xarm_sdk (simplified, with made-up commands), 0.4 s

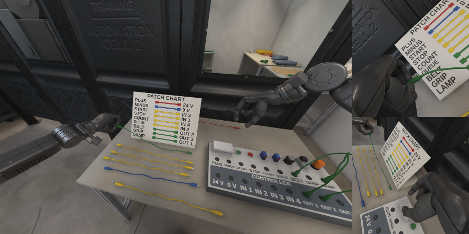R 448 -252 1103, -19 28 -94, 85 52 -2, 17, tips 15 25 124, 15 69 125, 6 44 74, -10 41 66, -21 39 60. L 585 315 960, 53 -17 -83, -76 34 -55, 1, tips 18 -35 106, 19 -56 108, 7 -45 63, -10 -43 56, -22 -41 51. Base. Head 0 34. Camera 105 0 1384, 79 0 -61, 0 -100 0
right.set_servo_cartesian([448.0, -252.0, 1102.8, -178.9, -19.8, 121.0])
right.set_gripper_position(149)
right.move_thumb(14.8, 24.6, 124.2)
right.move_index(14.9, 69.0, 125.2)
right.move_middle(6.4, 43.7, 74.4)
right.move_ring(-9.7, 40.5, 66.3)
right.move_little(-21.4, 38.9, 59.7)
left.set_servo_cartesian([584.6, 314.9, 960.1, -146.3, 3.1, -112.4])
left.set_gripper_position(7)
left.move_thumb(17.8, -34.7, 106.0)
left.move_index(18.6, -55.8, 108.1)
left.move_middle(6.6, -45.0, 62.8)
left.move_ring(-9.9, -42.6, 55.9)
left.move_little(-22.1, -41.5, 51.2)
base.move(0.0, 0.0, 0.0)
head.move(-0.1, 34.5)

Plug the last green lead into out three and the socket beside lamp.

right.set_servo_cartesian([447.9, -252.1, 1102.8, -178.9, -19.8, 121.0])
right.move_thumb(15.0, 24.5, 124.2)
right.move_index(14.8, 69.3, 125.2)
right.move_middle(6.3, 43.7, 73.6)
right.move_ring(-9.7, 40.6, 65.6)
right.move_little(-21.0, 39.0, 59.0)
left.set_servo_cartesian([558.8, 281.6, 1022.1, -123.7, 6.3, -125.6])
left.set_gripper_position(0)
left.move_thumb(19.7, -49.6, 97.7)
left.move_index(21.9, -41.4, 98.6)
left.move_middle(6.5, -45.1, 62.8)
left.move_ring(-9.9, -42.2, 56.3)
left.move_little(-21.4, -41.4, 51.9)
base.move(-0.1, 0.0, 0.0)
head.move(-0.2, 34.5)
